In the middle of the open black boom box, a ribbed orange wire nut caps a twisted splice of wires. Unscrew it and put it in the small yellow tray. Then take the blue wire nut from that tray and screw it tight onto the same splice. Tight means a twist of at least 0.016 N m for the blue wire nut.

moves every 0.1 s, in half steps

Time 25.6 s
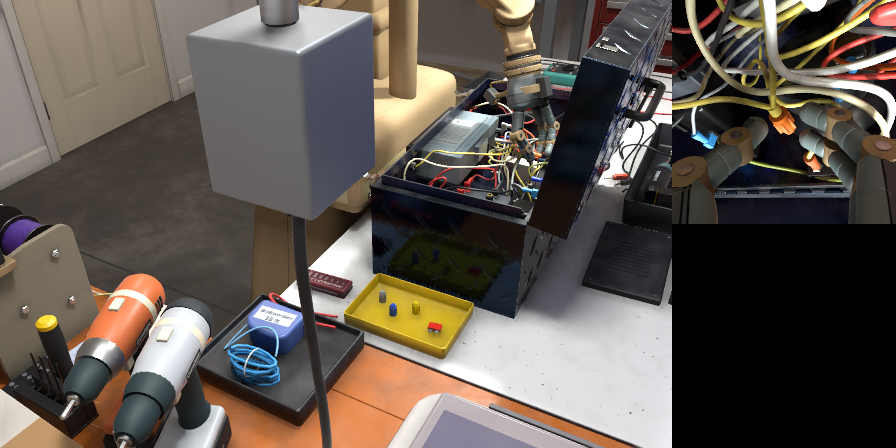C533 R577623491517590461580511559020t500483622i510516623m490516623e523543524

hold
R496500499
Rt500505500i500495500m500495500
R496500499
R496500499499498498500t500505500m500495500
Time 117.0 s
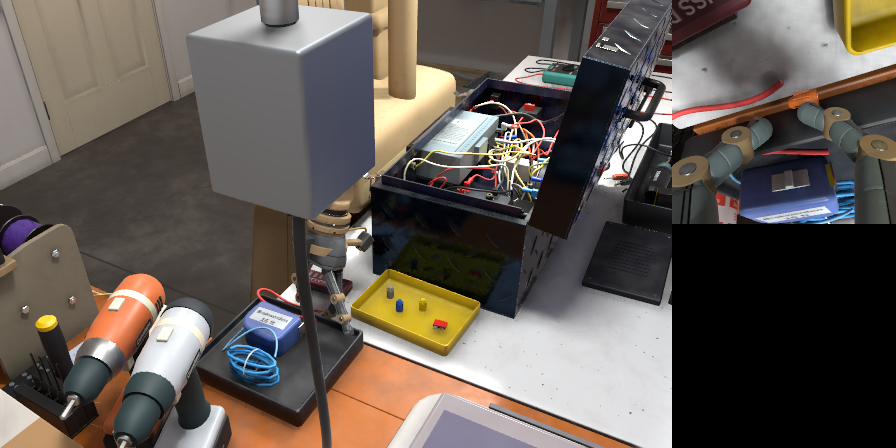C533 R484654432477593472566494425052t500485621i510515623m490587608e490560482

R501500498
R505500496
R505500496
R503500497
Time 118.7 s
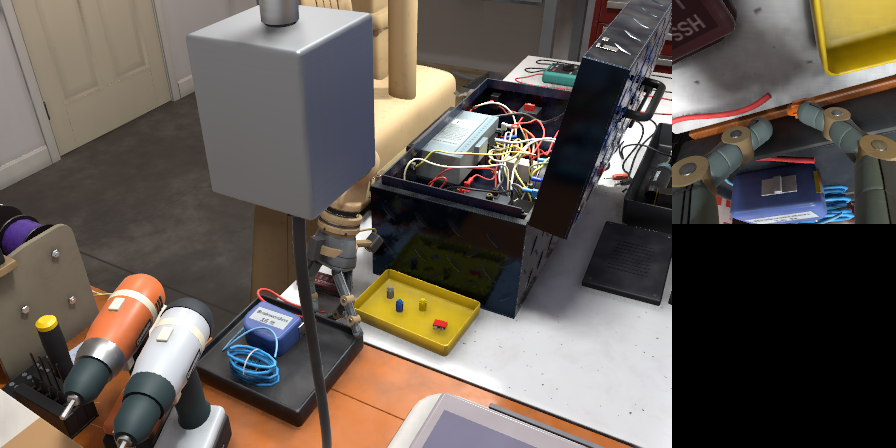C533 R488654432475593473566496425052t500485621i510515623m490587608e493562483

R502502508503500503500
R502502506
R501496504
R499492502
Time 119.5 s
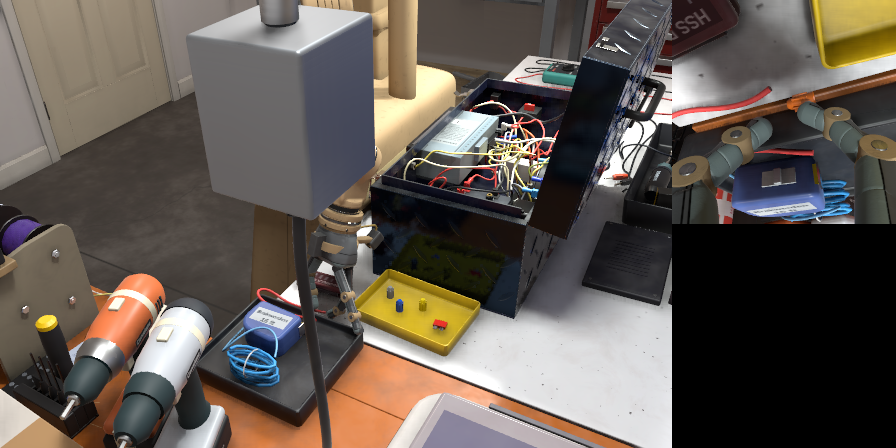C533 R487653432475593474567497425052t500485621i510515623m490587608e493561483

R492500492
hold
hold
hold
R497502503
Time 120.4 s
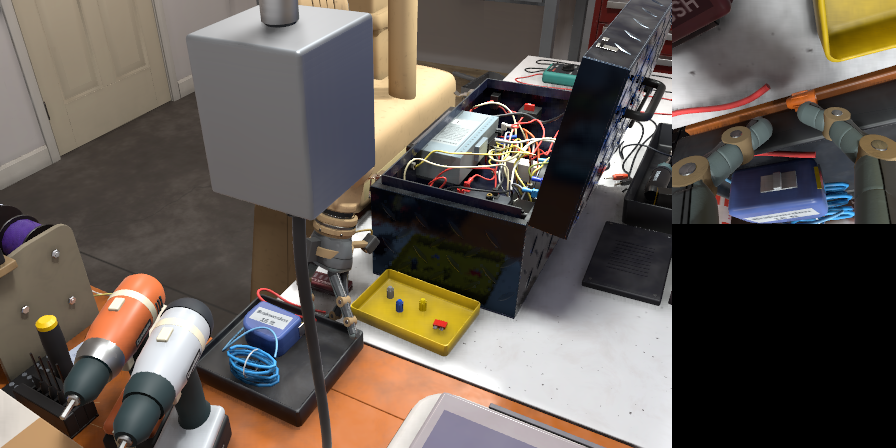C533 R486654431476593473566495425052t500485621i510515623m490587608e492562482

hold
R499500502501500502500
R501500504
R502500506501500502500
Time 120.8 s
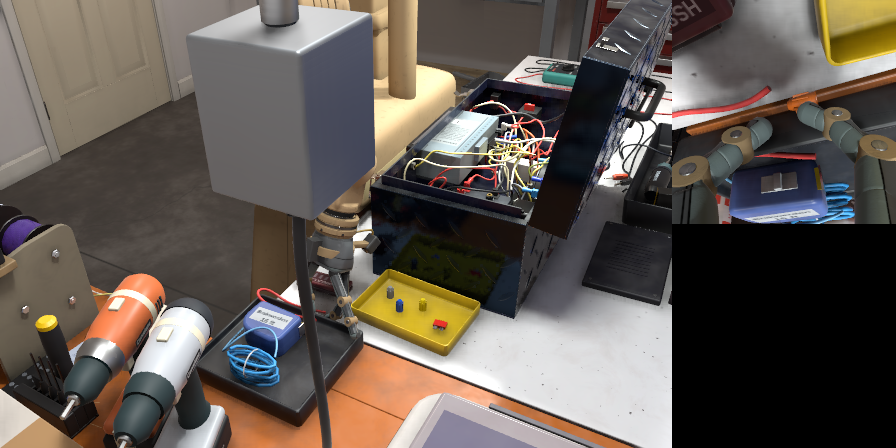C533 R487654432475593473567496426052t500485621i510515623m490587608e492562482

R502500506502500501500
R502500506502500501500
R502500506501500502500
R502500506501500502500
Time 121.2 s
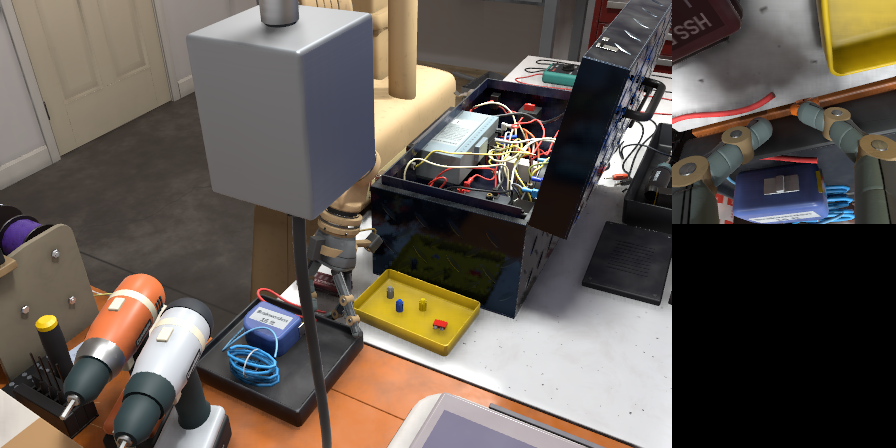C533 R487654433474593474567498425052t500485621i510515623m490587608e493562482

R502502506503500503500
R501502504
R501500504501500502500
R501500504m500501499
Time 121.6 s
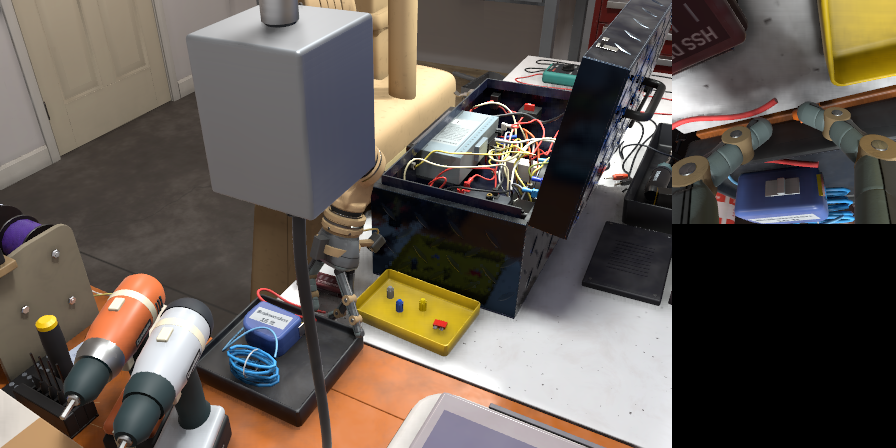C533 R488655434472593475567500425052t500485621i510515623m490587608e494562483

hold
Rm500501499
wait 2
R498494499497500497500
R497490497493500496500m500499501
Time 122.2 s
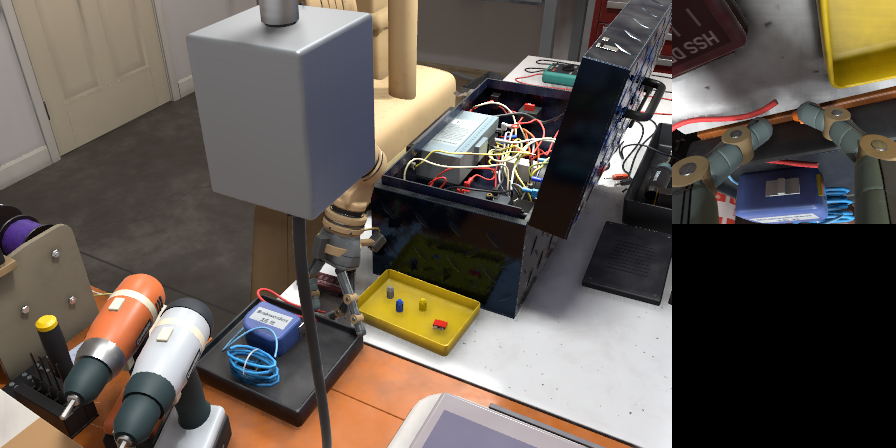C533 R488654434473593474567499425052t500485621i510515623m490588607e494562483

R492490494492500494500
R488496493492498494500
R490500494
R493504496
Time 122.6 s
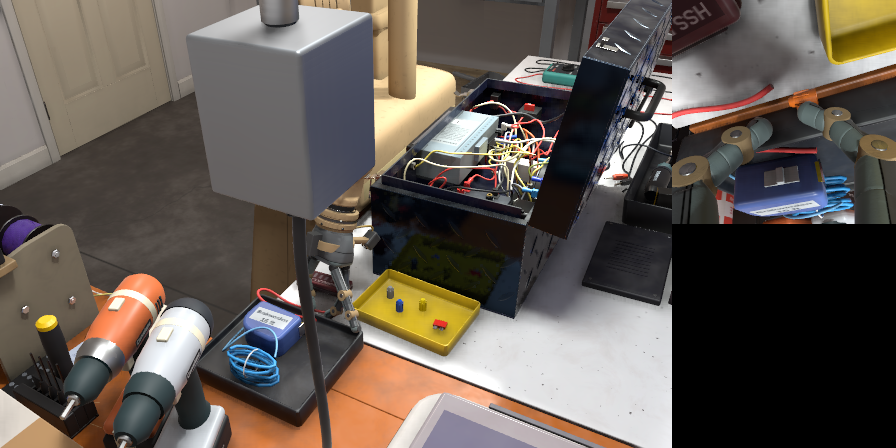C533 R487653432476592469567493426052t500485621i510515623m490587607e492560483

R495506497
R498504501
R502502499
R503502497
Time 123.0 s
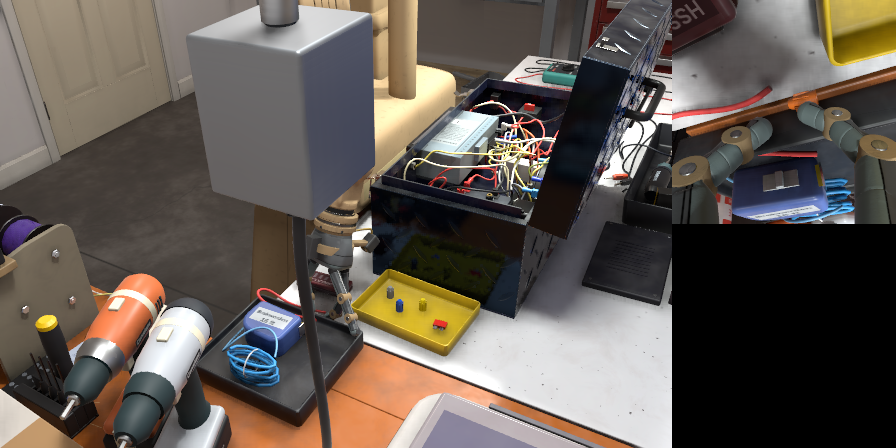C533 R486654432476592469567493426052t500485621i510515623m490587607e492561483

R507500496
R509500495
R510500493
R510500491
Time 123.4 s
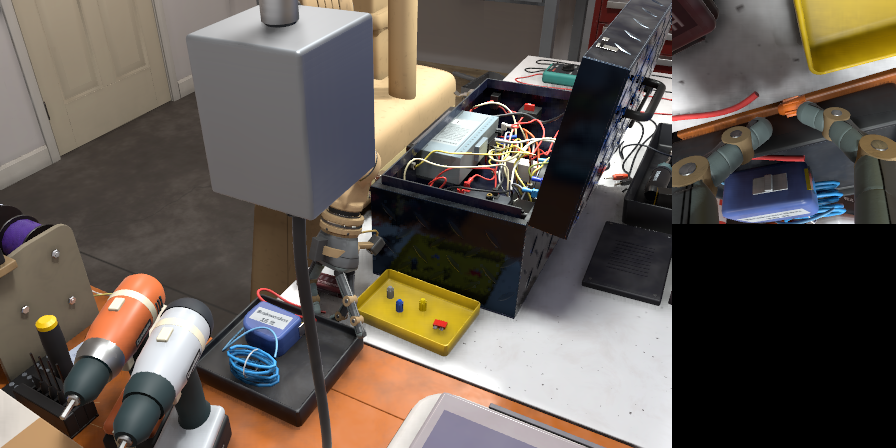C533 R488654431476592470567493426052t500485621i510515623m490587607e493562483

R512500492
R514500492
R514500492
R512498490
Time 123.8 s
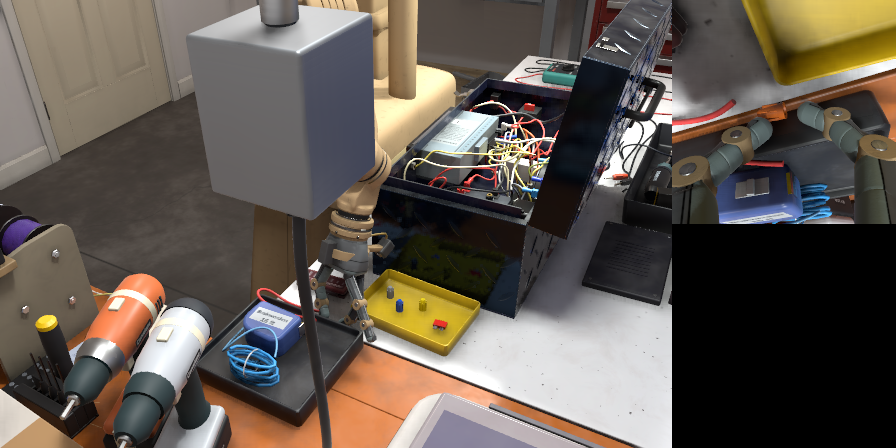C533 R492654429476592470567493426052t500485621i510515623m490587607e495564482

R510498491
R509500493
R505500496
hold
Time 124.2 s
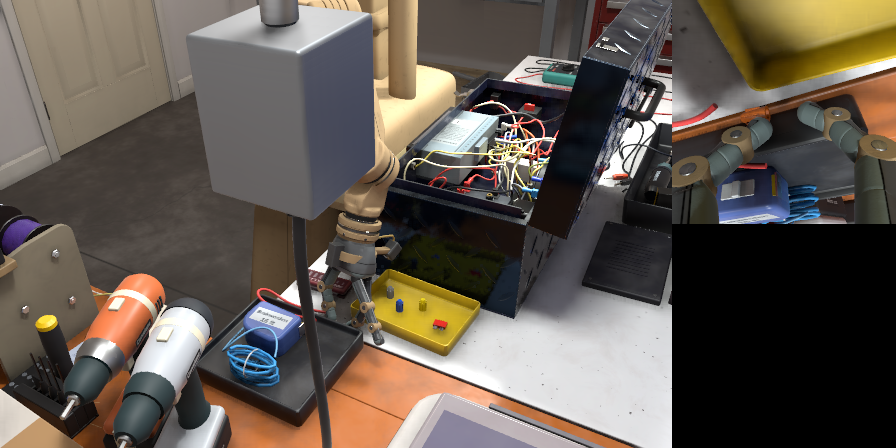C533 R494654427476592470567493426052t500485621i510515623m490587607e496566482

hold
hold
R488494510500494494500
R478490519501486487500
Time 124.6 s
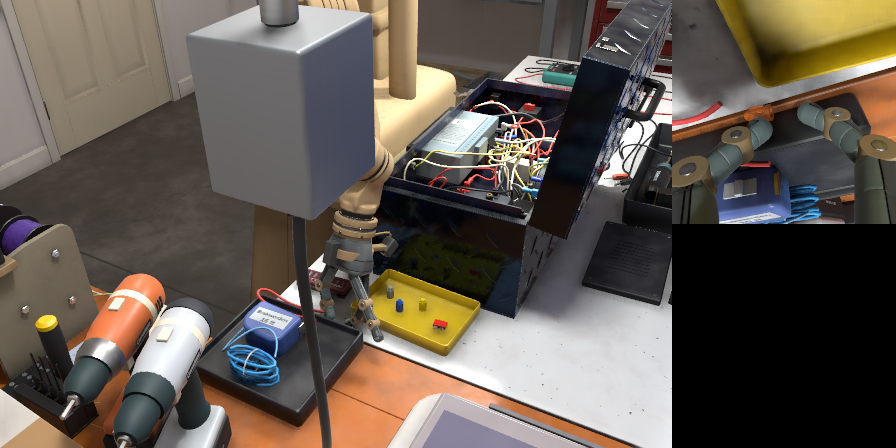C533 R493653428480593469569491428052t500485621i510515623m490587607e495564482

R471492523501480483500
R469496521503478482500
R479498512501486489500
R493500504
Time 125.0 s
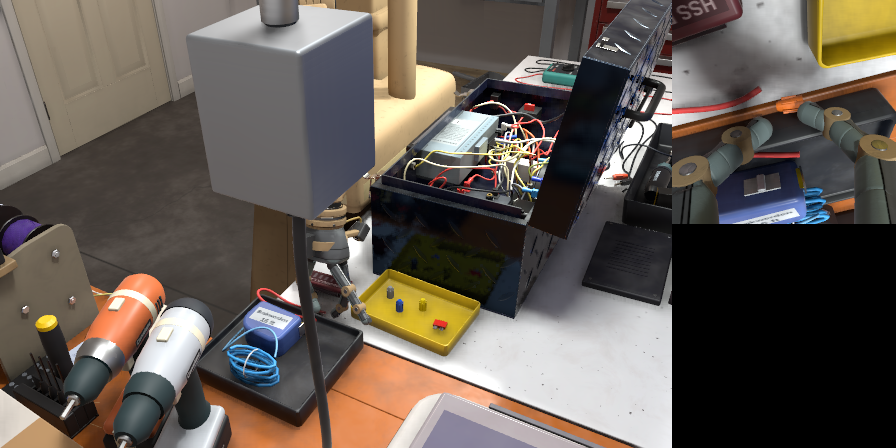C533 R488653432493594468576484437052t500485621i510515623m490587607e488557483

hold
hold
Rt500505500i500507500
Ri500510501
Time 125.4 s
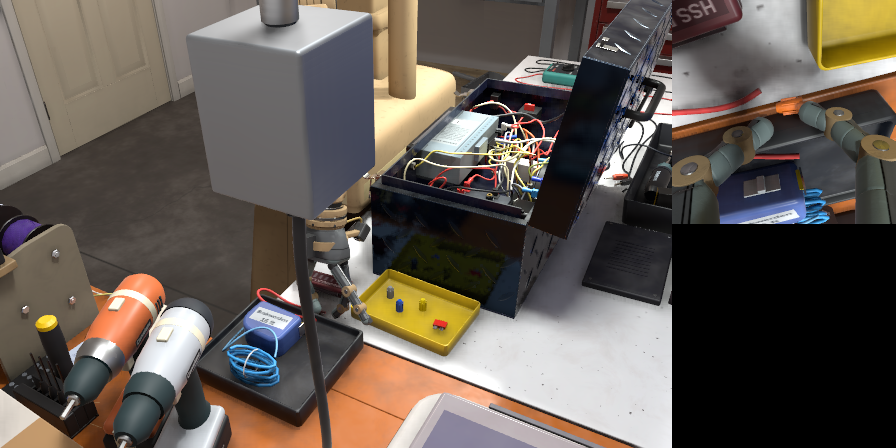C533 R489653432493594468576485437051t500487621i510517623m490587607e488558483

Ri500511502
Ri500511501
Ri500510500
Ri500509499
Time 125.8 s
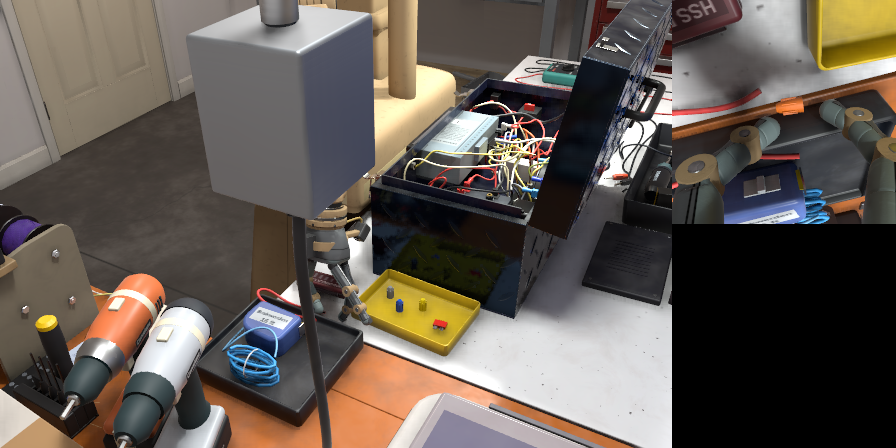C533 R489653432493594468576485437054t500490622i510530625m490587607e488558483

Ri500509499
Ri500509499
Rt500499501i500508499
hold
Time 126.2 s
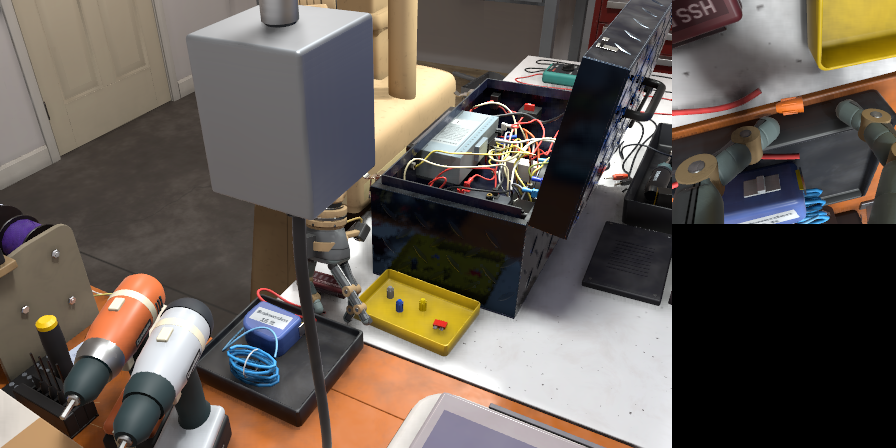C533 R489653432493594468576485437060t500490622i510539623m490587607e488558483

hold
R496508499
R496516499
R496516499
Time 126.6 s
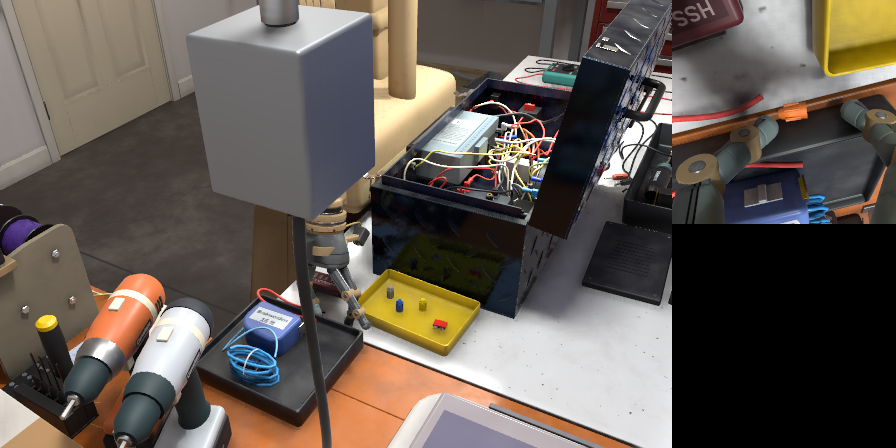C533 R488655431493594468576485437061t500489623i510541623m490587607e487559482

R498514499
R498508499t500501500
R498502501
Rt500503498
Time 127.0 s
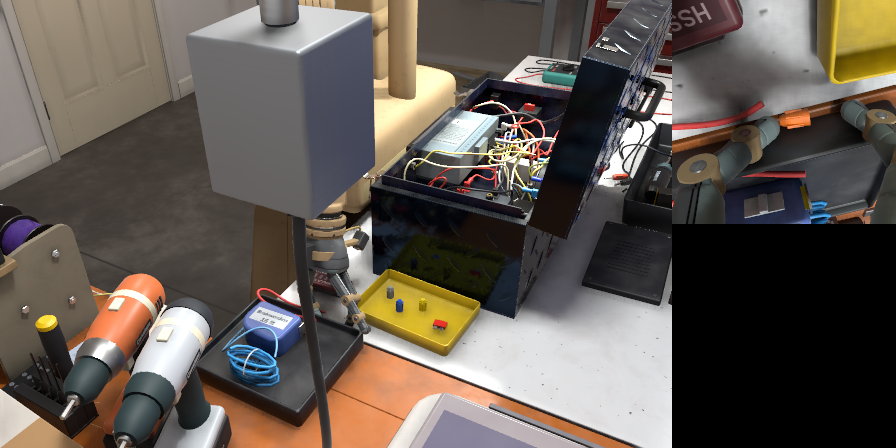C533 R488656431493594468576485437060t500490622i510541623m490587607e487561482

hold
Rt500502498
R499500498t500499500
R501500498
R505500496t500498501
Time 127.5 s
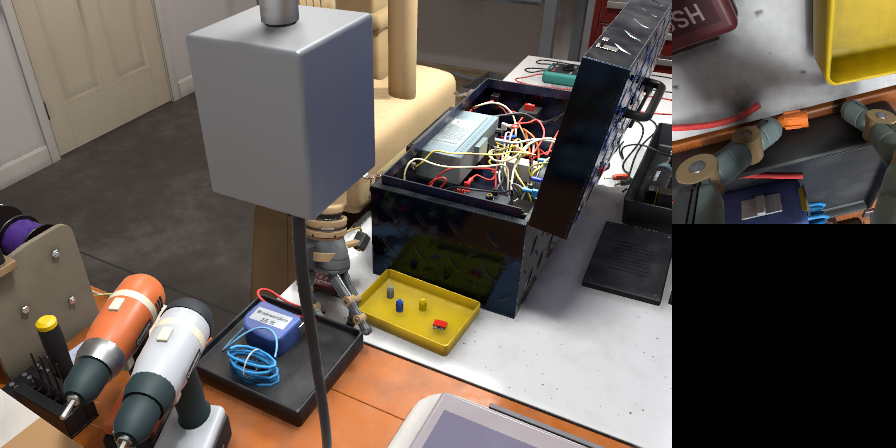C533 R489657431493594468576485437059t500491621i510541623m490587607e488561482

R507500496
R509500493t500499501
R509498493499502498500
R510498493
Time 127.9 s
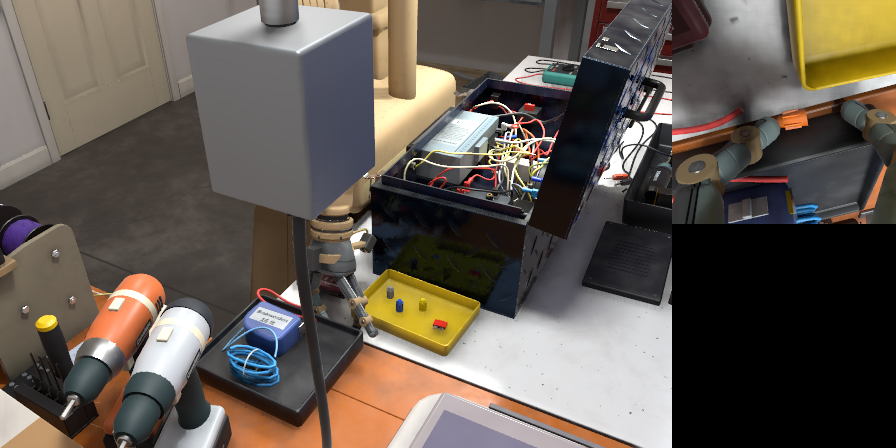C533 R491656429493595468576484437060t500490622i510541623m490587607e489562482

R514500492498502501500t500501500
R516500489t500501500
R514500490
R516500489t500501499
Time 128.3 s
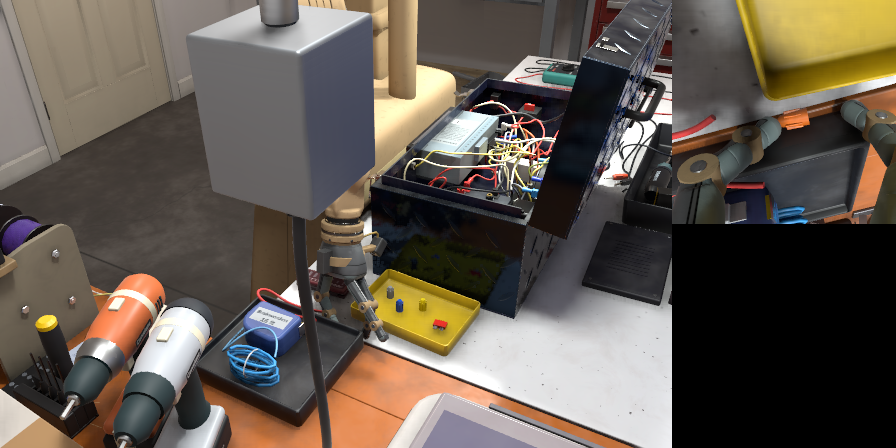C533 R495657427492594468575484436059t500491622i510541623m490587607e491564481

R516500489498502501500t500500499
R516500489
R516498489498502499500t500499501
R516498489t500499501
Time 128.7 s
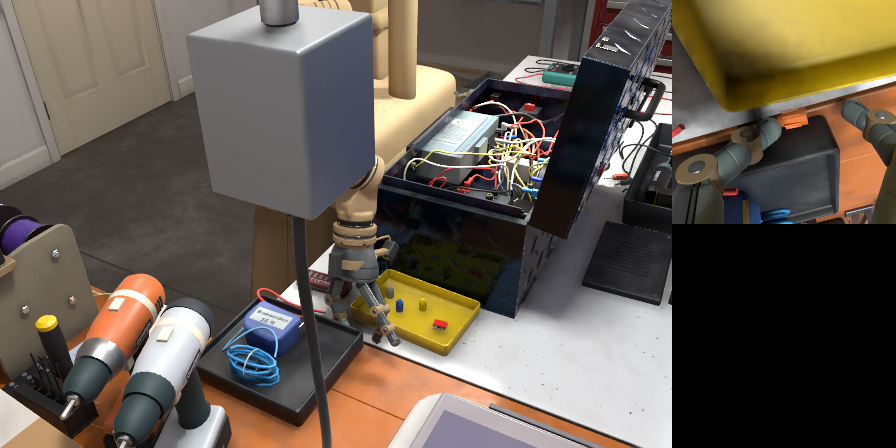C533 R498656425491594467574484435059t500491621i510541623m490587607e493566481

R514500490
R514500490498502501500
R514500490
R512500492
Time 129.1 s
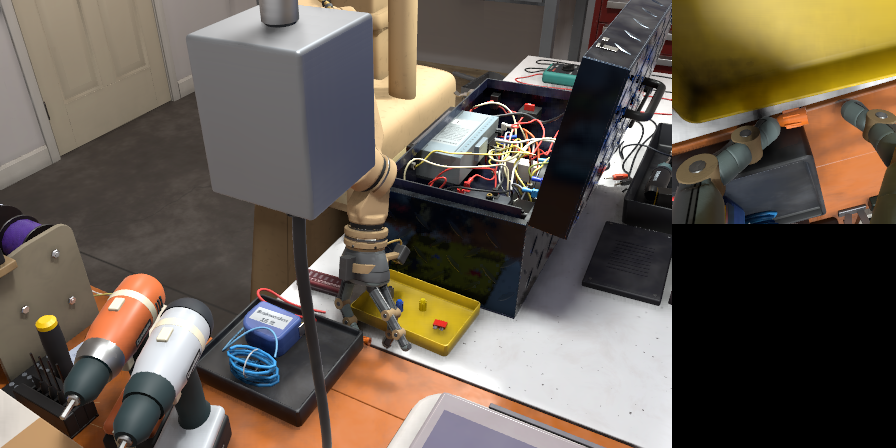C533 R502657422491594466574484435060t500490622i510541623m490587607e495569481

R510500493t500501499
R508500492500502500500
R507500494
R505498496
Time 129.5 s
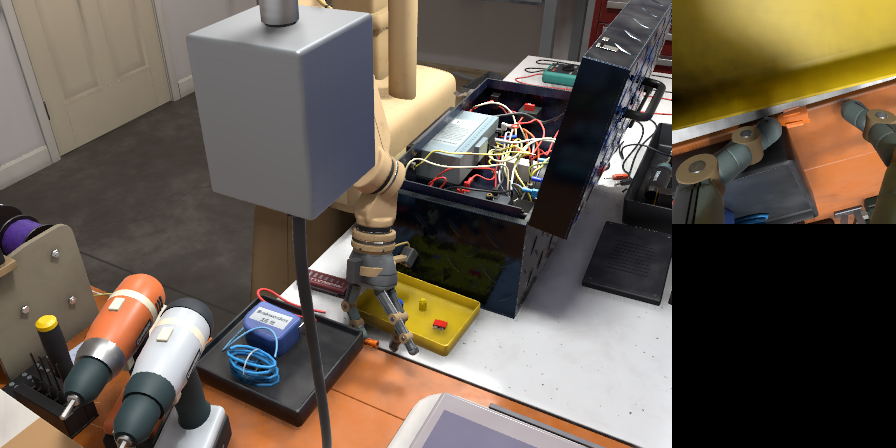C533 R504657421490594466573484434059t500491621i510541623m490587607e497571481

R503498497t500499501
hold
hold
R498500501
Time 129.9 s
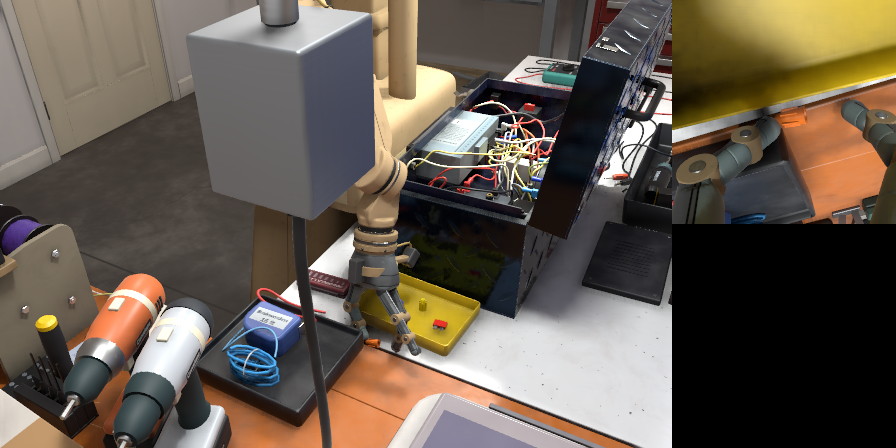C533 R505656421490594466573484434060t500490622i510541623m490587607e497572481

hold
hold
R495492504501508502500t500501499
R492486508504518501500t500503498
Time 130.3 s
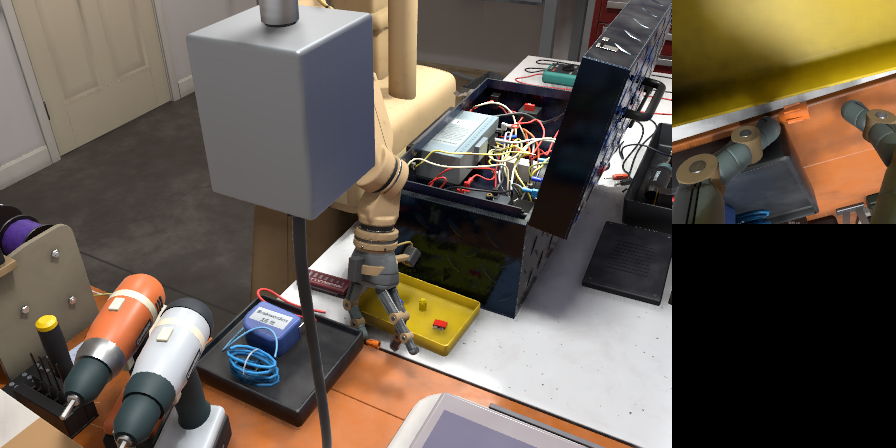C533 R504655421488594467570485431059t500491621i510541623m490587607e497572481

R486486510506526500500t500501499
R480488510507532502500t500499501
R477494508509534502500
R481498507509534502500
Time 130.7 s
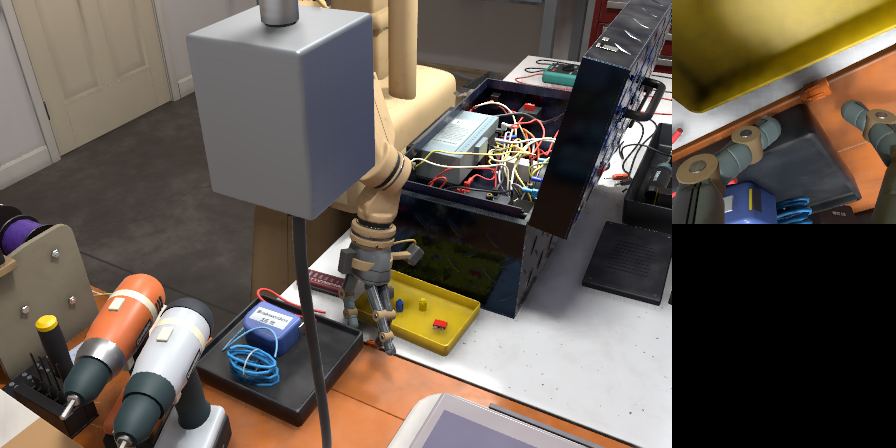C533 R501654423481595475555489417060t500491622i510541623m490587607e497573481

R487504504506526500500
R490510503504516501500t500499500
R493512504
R497512503
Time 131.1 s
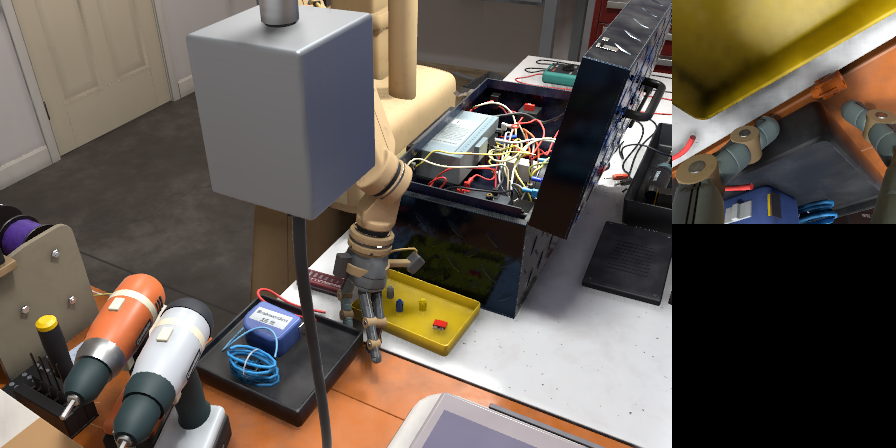C533 R499656424478596481543492410061t500490622i510541623m490587607e497579481

R499508502500496500500
R499502504500492500500
R499500504500490500500
R499500504500490500500
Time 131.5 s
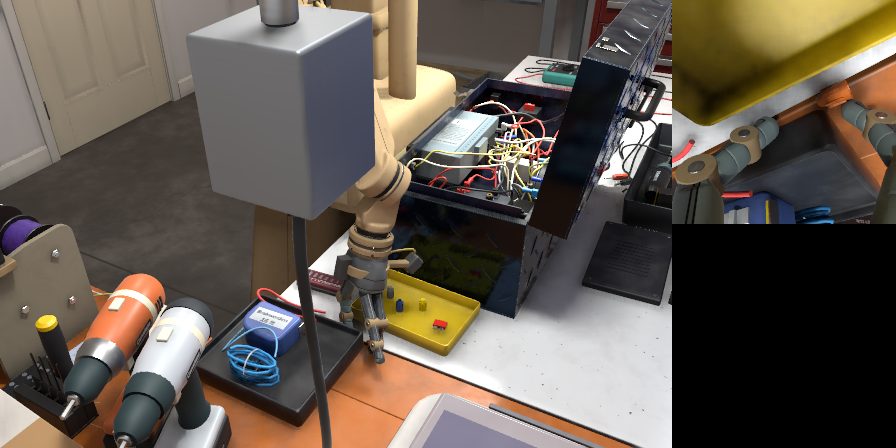C533 R499657424479596480548493413061t500489622i510541623m490587607e497578481

R499498504500492500500
R497496505500492500500t500501500
R497496505500490500500
R497496505499490498500
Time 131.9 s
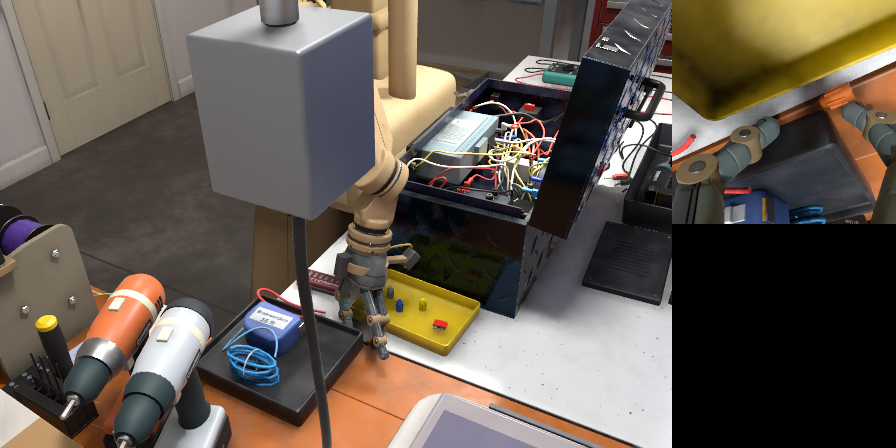C533 R499656425480596479554493416060t500490622i510541623m490587607e497575481

hold
hold
hold
hold
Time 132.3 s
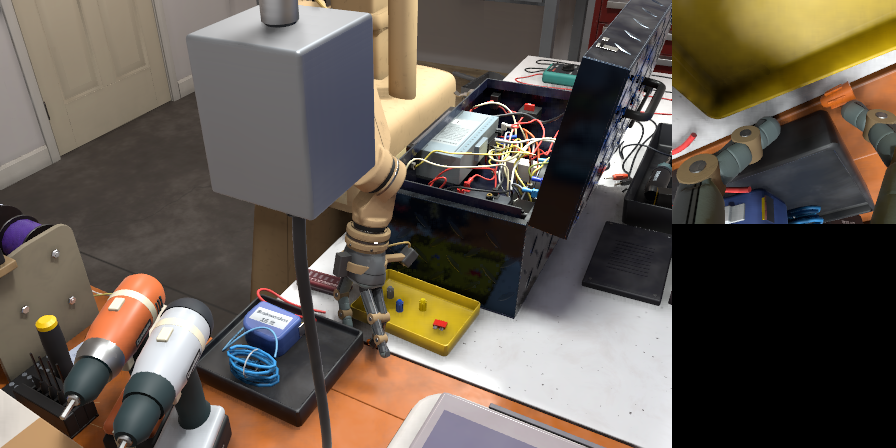C533 R499656425481596478555492417060t500490622i510541623m490587607e496573481

R499500502500498500500
R501498502500496500500
R501498502500496500500
R499498502500496500500
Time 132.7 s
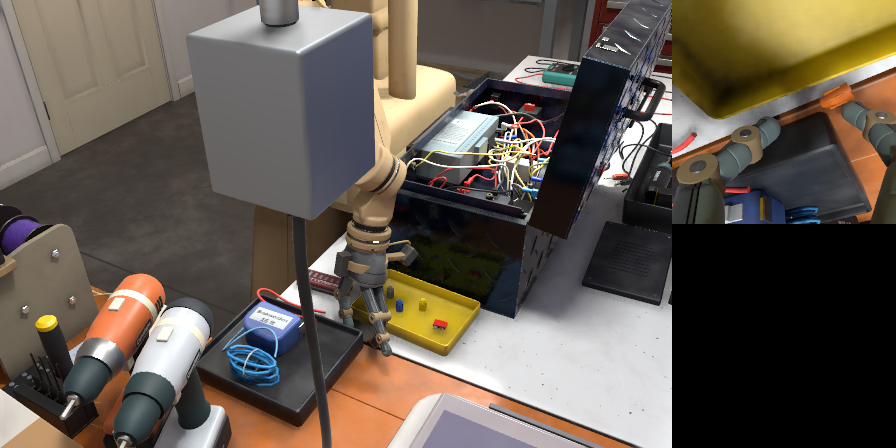C533 R499656425481596478557492418060t500490622i510541623m490587607e496573481

R499498502500496500500
R499498502500496500500
hold
hold
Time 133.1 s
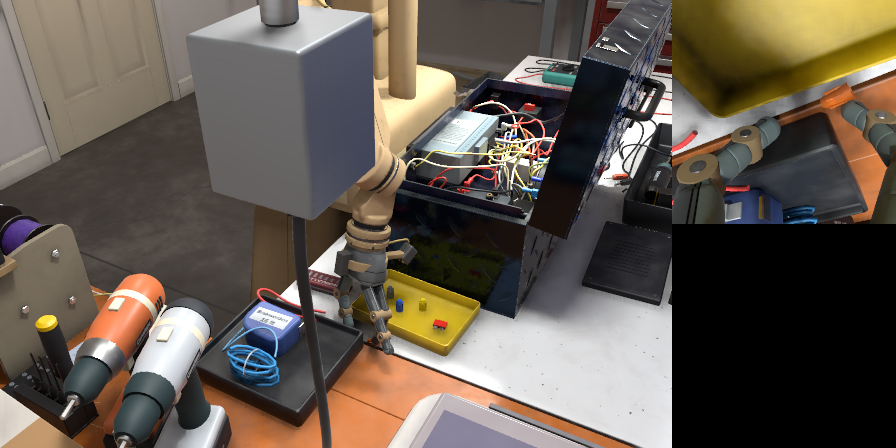C533 R499655425482596477559492420060t500490622i510541623m490587607e496572481

hold
R498498501
R500496500
R499498498500502500500
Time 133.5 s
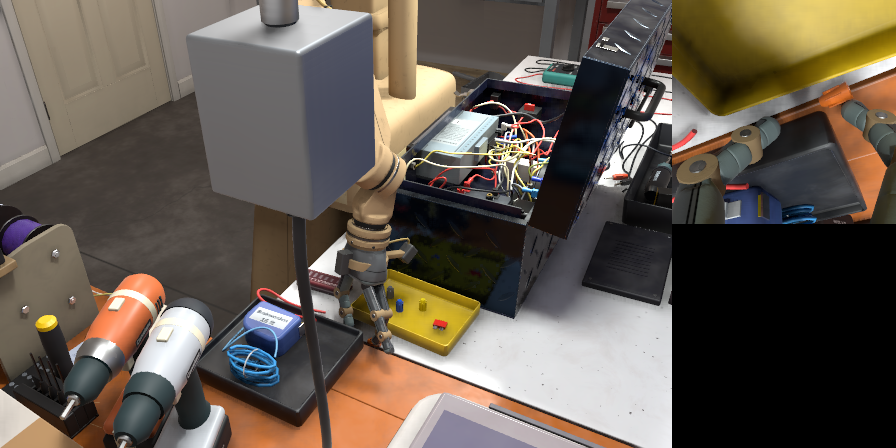C533 R499655425482596477559492420060t500490622i510541623m490587607e496572481

R499502496500506500500
R499504496500508500500
R499506496500506500500
R499506498
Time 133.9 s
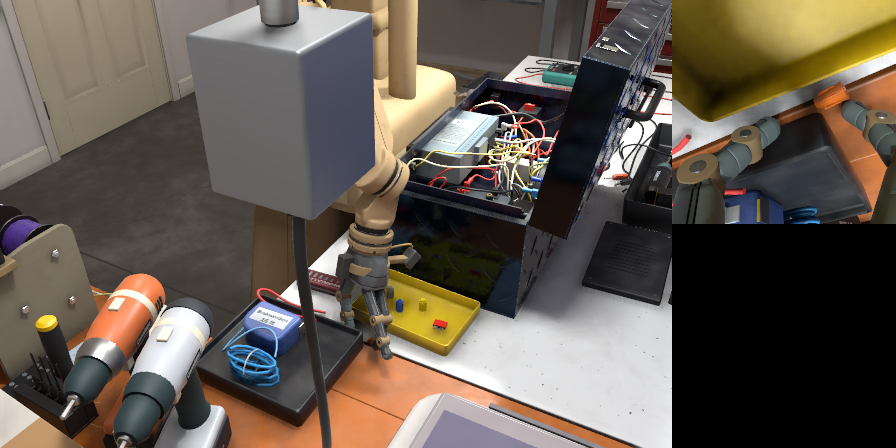C533 R500656424480596478555493417060t500490622i510541623m490587607e497575481

R500506500
R501504502500498500500
R501500504500496500500
R501500504499494498500t500501499
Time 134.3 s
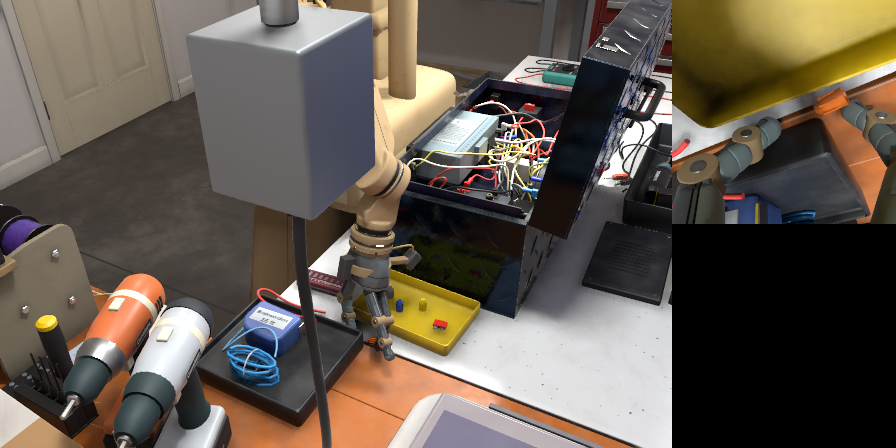C533 R500657424481596478557493418059t500491622i510541623m490587607e497575481

R501500502501492498500t500501498
R501500502502490499500t500502498
R501498504502490499500t500500499
R501498504501492498500t500499501
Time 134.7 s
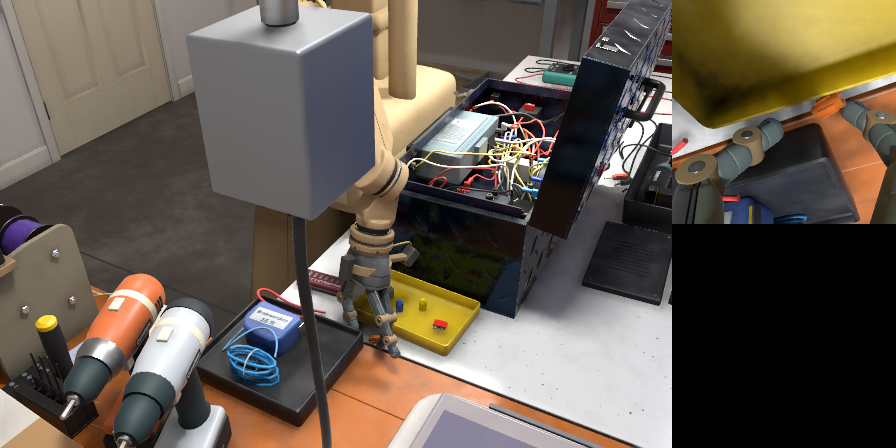C533 R501657425483596478562493422058t500492620i510541623m490587607e497574481

R501500504501492498500t500498502
R499500504502490499500
R499498504502492499500t500499501
R499498502502496499500t500499501
